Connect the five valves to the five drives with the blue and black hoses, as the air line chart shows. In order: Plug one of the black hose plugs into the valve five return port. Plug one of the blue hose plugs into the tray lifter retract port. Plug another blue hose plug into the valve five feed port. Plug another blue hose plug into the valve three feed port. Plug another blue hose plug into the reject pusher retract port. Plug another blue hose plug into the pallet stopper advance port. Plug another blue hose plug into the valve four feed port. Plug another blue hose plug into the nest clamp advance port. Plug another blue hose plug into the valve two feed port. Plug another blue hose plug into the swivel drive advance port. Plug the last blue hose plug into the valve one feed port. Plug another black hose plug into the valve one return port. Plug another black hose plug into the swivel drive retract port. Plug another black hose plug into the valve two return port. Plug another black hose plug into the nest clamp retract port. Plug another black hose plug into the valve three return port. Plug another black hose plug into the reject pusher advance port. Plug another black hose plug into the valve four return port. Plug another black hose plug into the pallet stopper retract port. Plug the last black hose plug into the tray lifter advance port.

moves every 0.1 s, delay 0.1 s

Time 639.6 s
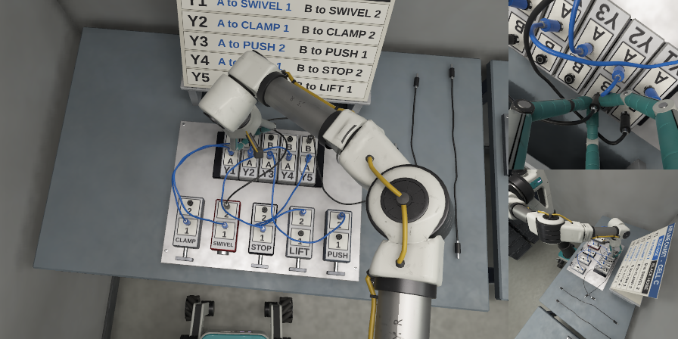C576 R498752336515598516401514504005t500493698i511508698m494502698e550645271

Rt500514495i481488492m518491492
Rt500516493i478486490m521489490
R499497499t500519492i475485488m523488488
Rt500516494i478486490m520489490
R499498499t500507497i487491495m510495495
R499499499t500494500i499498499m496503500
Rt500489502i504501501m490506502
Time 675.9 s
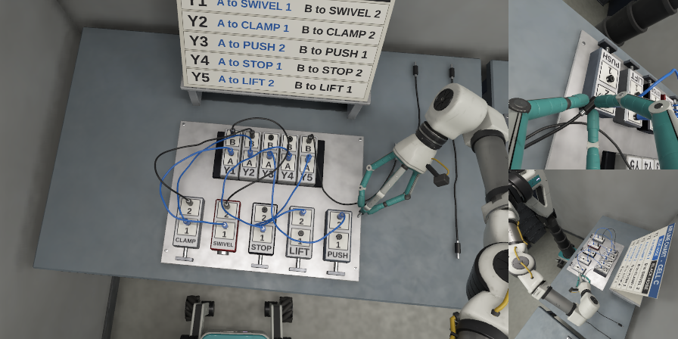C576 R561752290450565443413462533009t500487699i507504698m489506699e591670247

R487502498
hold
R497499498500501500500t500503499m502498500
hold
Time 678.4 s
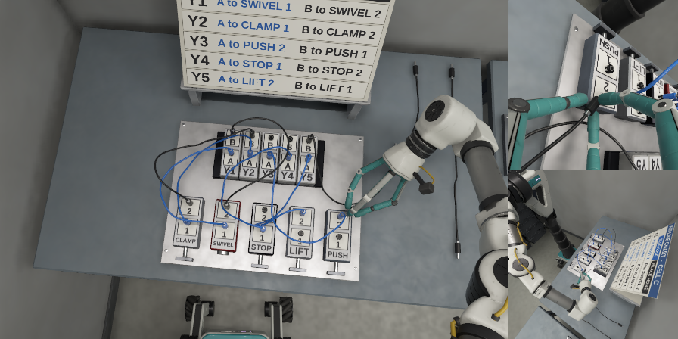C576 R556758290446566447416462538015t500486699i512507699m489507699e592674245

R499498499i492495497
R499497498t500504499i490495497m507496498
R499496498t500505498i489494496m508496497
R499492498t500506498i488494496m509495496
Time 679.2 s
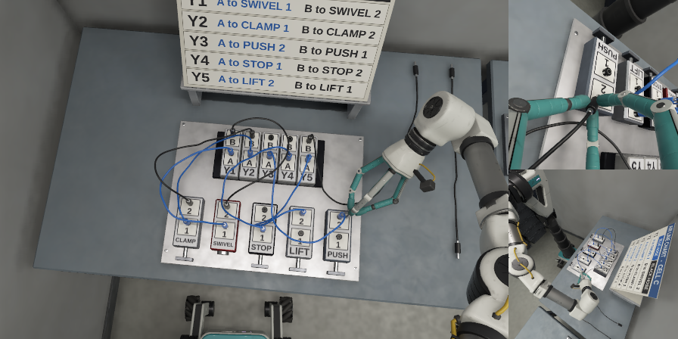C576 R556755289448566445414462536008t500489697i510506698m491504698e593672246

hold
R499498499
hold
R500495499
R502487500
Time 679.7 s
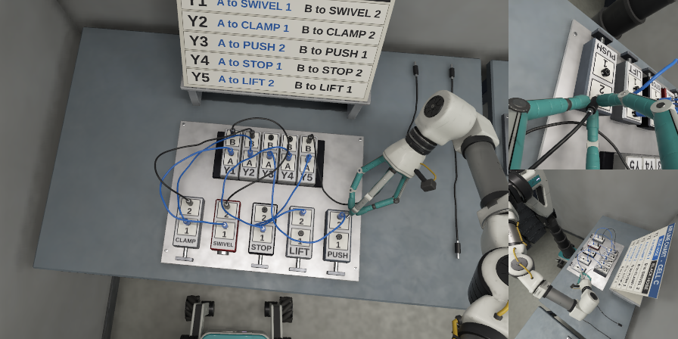C576 R556755290448566445414462536008t500489697i510506698m491504698e593672246

R503475501502500499500
R502464499504499497500
R499456495507498495500e527465485
R496452491509498493500
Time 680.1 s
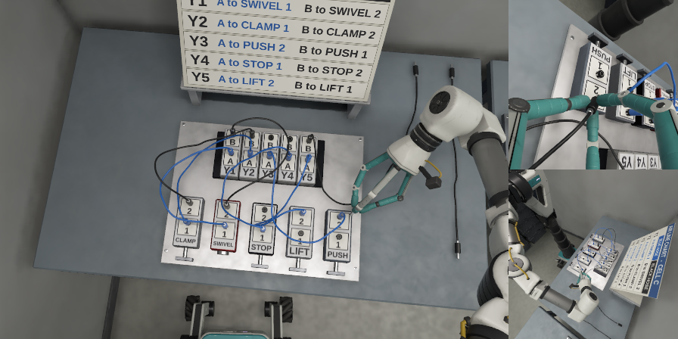C576 R557749290449567446414463535008t500489697i510506698m491504698e596668244

R490453485510498492500
R482457481511498492500
R474463476512498492500
R468469472512498491500
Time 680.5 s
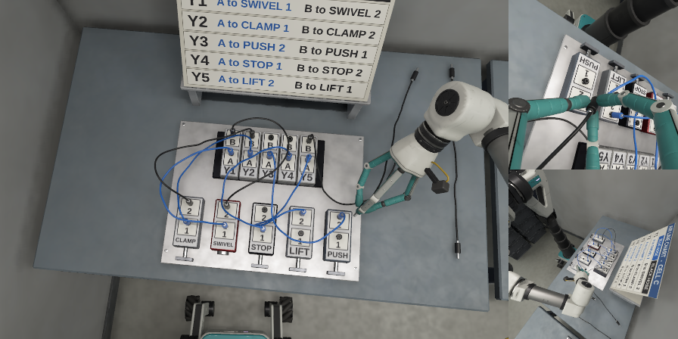C576 R555734287457578454410467528008t500489697i510506698m491504698e607654236

R463474470512498491500
R460477470511498491500
R458481470511498491500
R457486470511498492500
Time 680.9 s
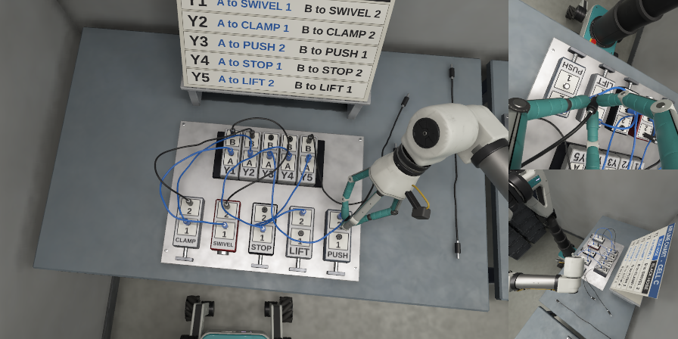C576 R545726278467588465406474522008t500489697i510506698m491504698e613647228

R458490474511498492500
R461492483511498492500
R464493499511498492500
R469495516511498492500e481488527
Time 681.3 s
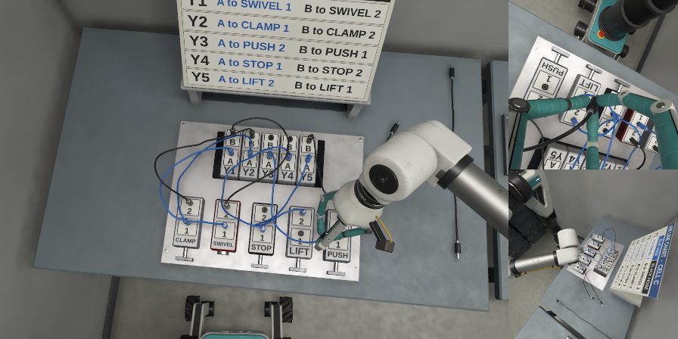C576 R532722271477595477403481517008t500489697i510506698m491504698e613644228

R473495529511498492500
R476495537511498491500
R477496539511498491500
R477495541511498491500
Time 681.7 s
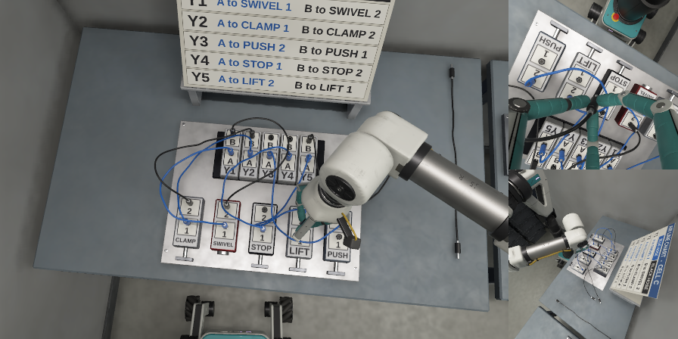C576 R523721279487599489401489512008t500489697i510505698m492504698e605640239

R477495542511498492500
R479496543511498492500
R483498544510498493500e471491523
R487500545509498493500
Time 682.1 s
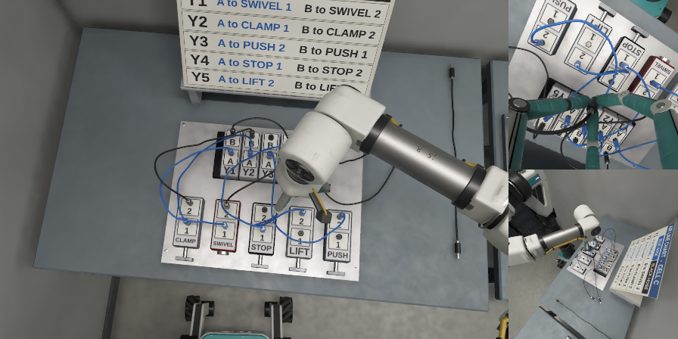C576 R516720295497600501400497509008t500489697i510506698m492504698e594637250

R490501547509498494500
R491502547509498494500
R491503547508499494500
R490504545508499494500
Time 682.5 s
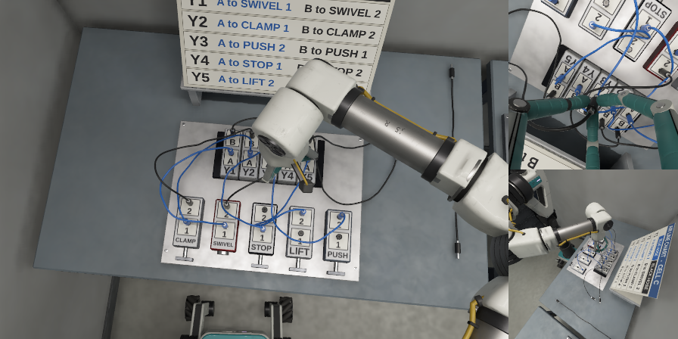C576 R513721312505599511400504507008t500489697i510506698m492504697e584635257

R490508542508499495500i489493495m510496497
R490516536507499496500t500507498i488492494m511496496
R492526528506499496500t500508497i485491493m513495495
R493536520505499497500t500507498i487493495m511496496
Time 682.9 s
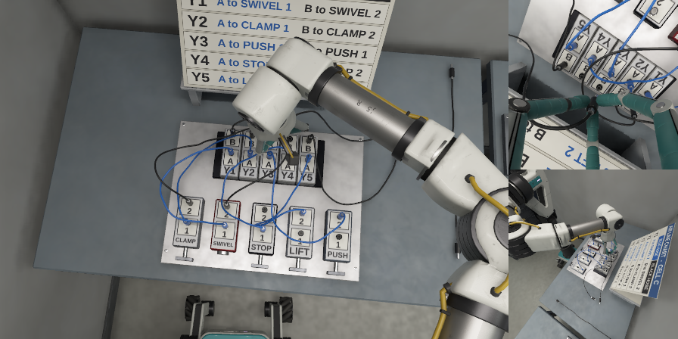C576 R510724327510598519401509506008t500489697i510505698m492504698e574636263

R494540513i488493495
R496540506t500506499m509496497e489519505
R499534503
R500526501i489493495
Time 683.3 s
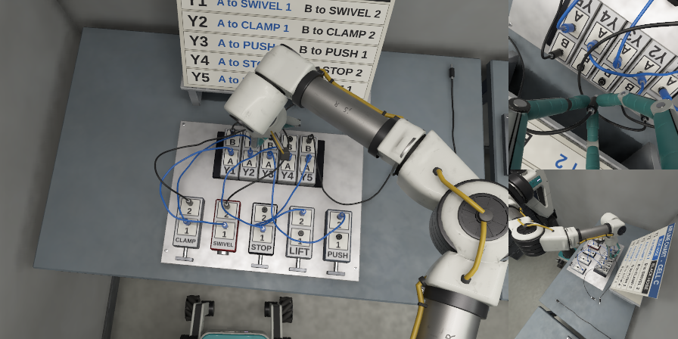C576 R508737333513597522401512505008t500489698i510505698m492504698e568642266

R500518499
hold
R500502499501500499500
hold
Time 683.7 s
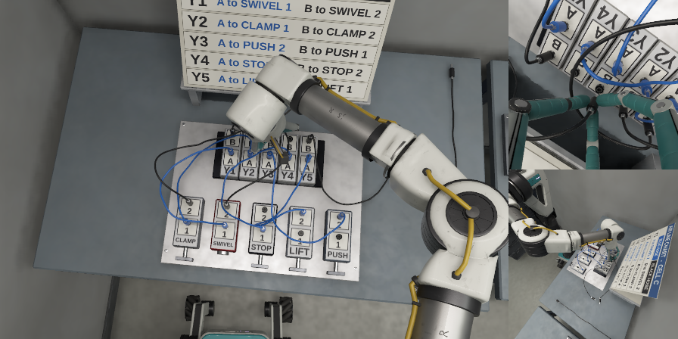C576 R509744334513597523401512505008t500489698i510505698m492504698e567645266

hold
hold
R499502499499500500500
R498504499497500500500
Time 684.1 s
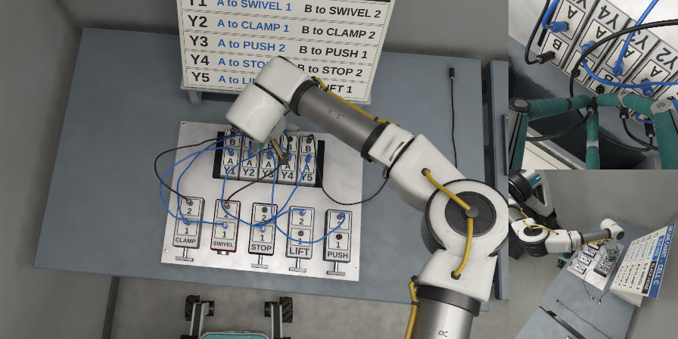C576 R509745334513596523401512505008t500489698i510505698m492504698e567645266

R498507498496500500500
R498507498496500500500
R499505498
hold
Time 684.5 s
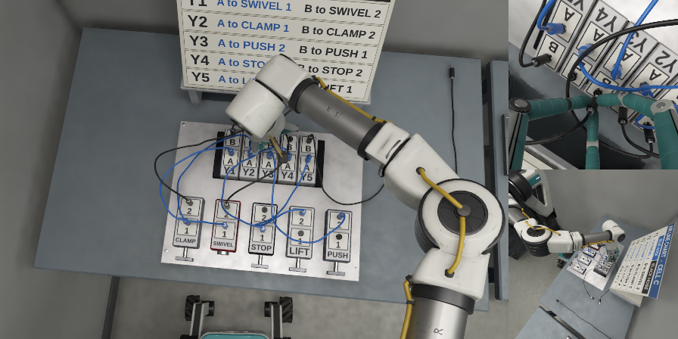C576 R509747334513597519401513505008t500489698i510505698m492504698e565647267

R499500499t500508498i487493496m512494496
hold
hold
Rt500509497i486492494m512494495
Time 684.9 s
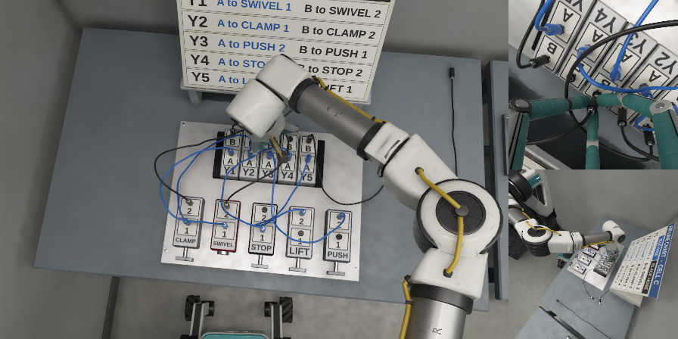C576 R509748333513597519401513505007t500490698i510506699m492504698e565648267

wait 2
R499500499
R499501499
R499502500
R499502501
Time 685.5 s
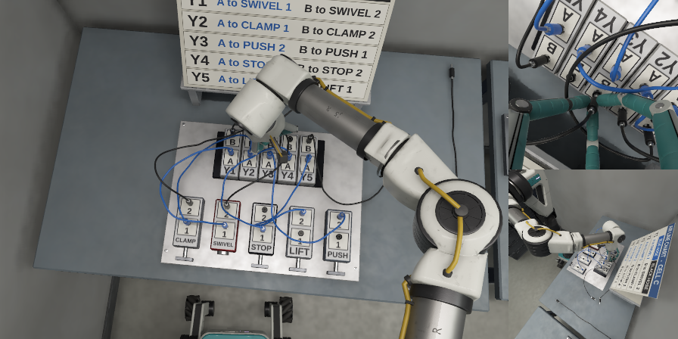C576 R509748333513597519401513505007t500490698i510506699m492504698e565648267

R499502501
hold
R499501500
hold
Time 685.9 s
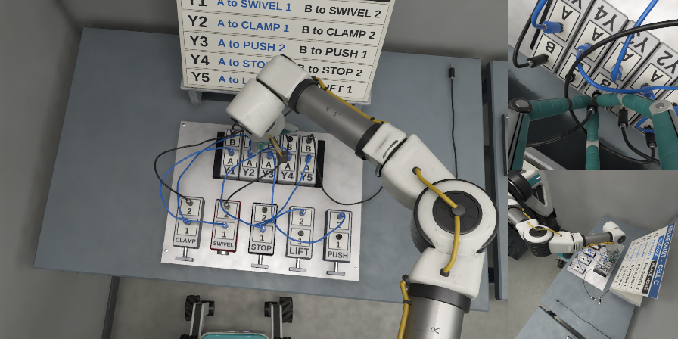C576 R509749334513597518401513505007t500490698i510506699m492504698e564649267

R499500499
hold
R499500498
hold
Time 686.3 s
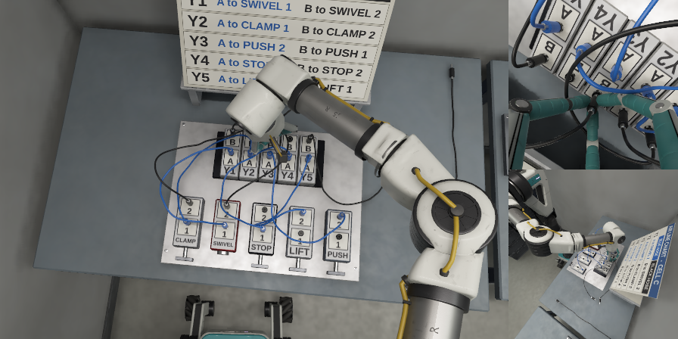C576 R509750334513597519401513505007t500490698i510506699m492504698e564649267

R499500498
R499501499
hold
hold
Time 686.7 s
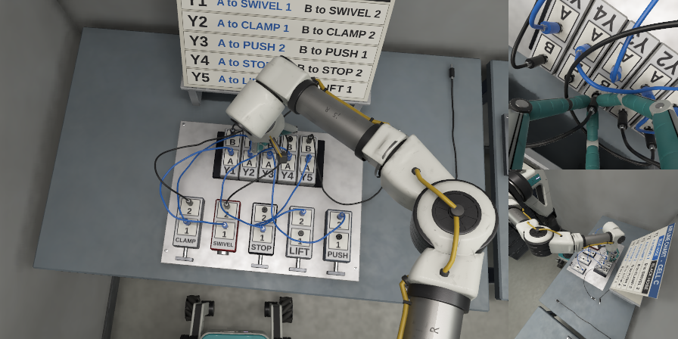C576 R509750334513597519401513505007t500490698i510505699m492504698e564649267

Rt500510496i484491493m515493494
Rt500512496i482490492m517491493
Rt500514495i480488491m519490492
R500500499
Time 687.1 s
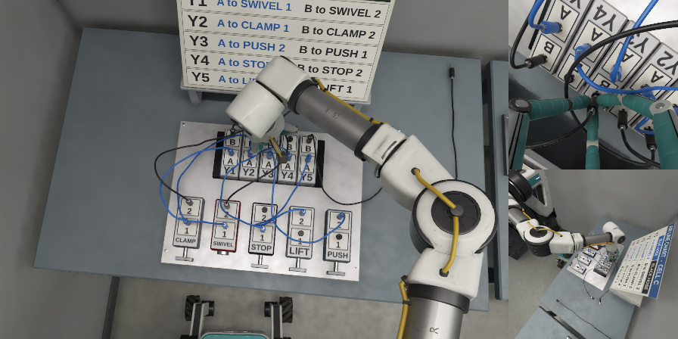C576 R509750334513597519401513505007t500490698i510506699m492504698e564649267

Rt500513495
hold
R499501499t500516494i476486489m522488490
R499503499t500517493i475486488m523488489
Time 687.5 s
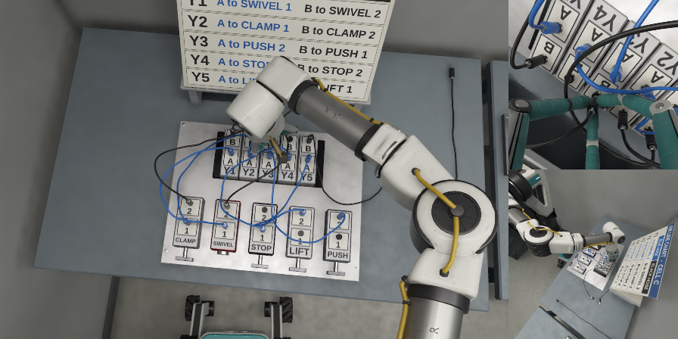C576 R509750334513597519401512505006t500490698i510506699m492503698e564649267

R499505499
R499507499i475485488
hold
hold
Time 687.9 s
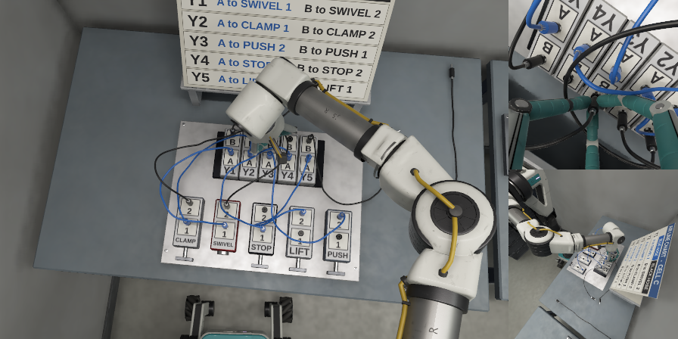C576 R508751334513597519401512505006t500491697i509506699m492503698e564650267

hold
R500507499t500520493i472483486m527486487
R500509499t500520492i471483485m528486486
R500511499
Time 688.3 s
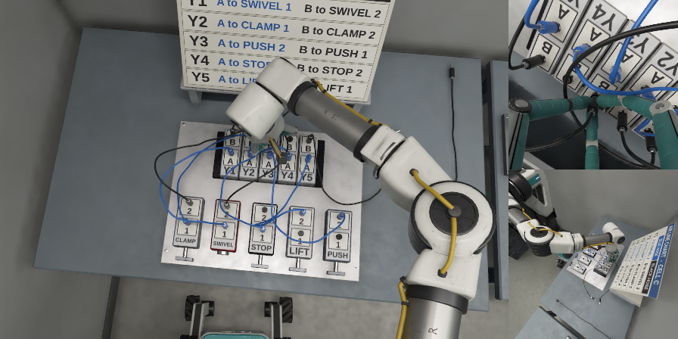C576 R508751334513597519401512505006t500491697i509506698m492503698e564650267

R500512499
hold
R499510499
hold
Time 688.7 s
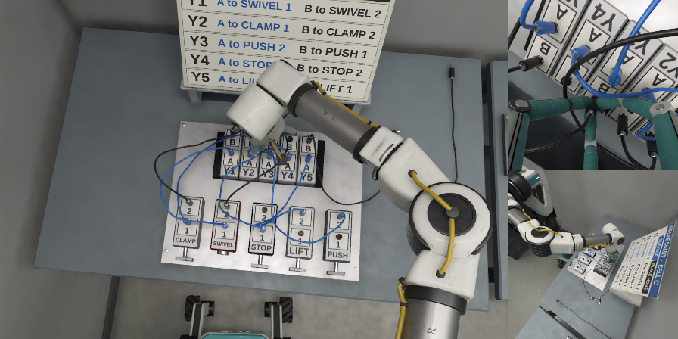C576 R509753334513597519401512505006t500491697i507507697m491501698e563651267

hold
hold
hold
hold
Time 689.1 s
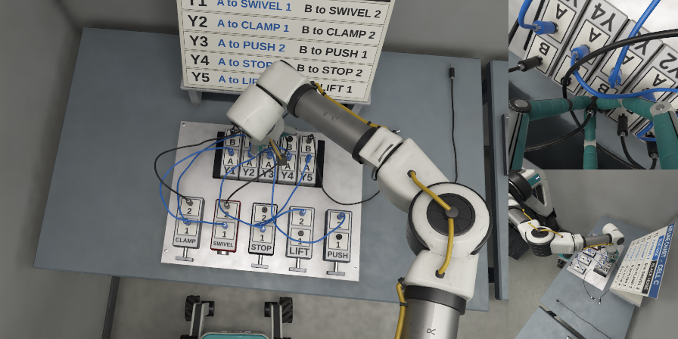C576 R509753334513597519401513505006t500491697i507507697m491500698e563651267

hold
hold
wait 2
R499503499
R500500499i475483488m528489487
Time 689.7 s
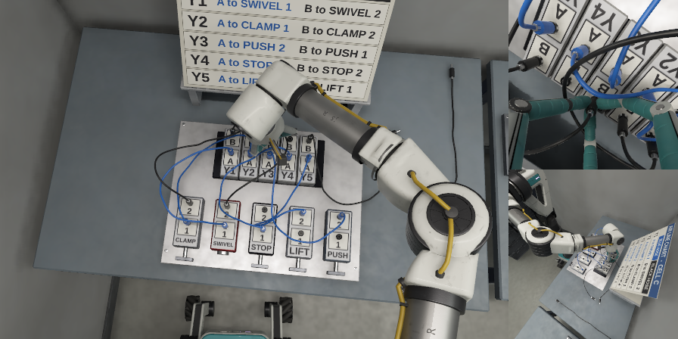C576 R509753334513597519401513505006t500491697i506507697m491500698e563651267

R499497499t500519493i476483488m527489488
R499495499
R499495499t500518493i477483488m526490488
R499495499t500511497i485488494m518494493
